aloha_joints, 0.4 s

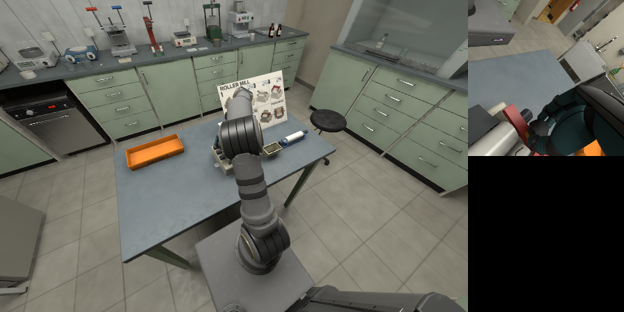R joints 0 32 -32 83 43 97 -137, 449 -82 141, 1 -1 -100, -17 99 -1, 21, tips 14 23 104, 18 57 105, 4 56 105. Torso joints 513. Base. Head -29 50. Camera 7 120 641, 56 -32 -76, -49 -87 0
[0.001, 0.550, -0.567, 1.443, 0.750, 1.691, -2.395, 0.25, 0.014, 0.023, 0.104, 0.018, 0.057, 0.105, 0.004, 0.056, 0.105, 0.513, 0.000, 0.000, 0.000, -0.511, 0.869]

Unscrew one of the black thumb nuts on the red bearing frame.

[0.022, 0.589, -0.530, 1.379, 0.712, 1.753, -2.452, 0.30, 0.014, 0.022, 0.104, 0.018, 0.058, 0.105, 0.004, 0.058, 0.105, 0.513, 0.000, 0.000, 0.001, -0.510, 0.868]
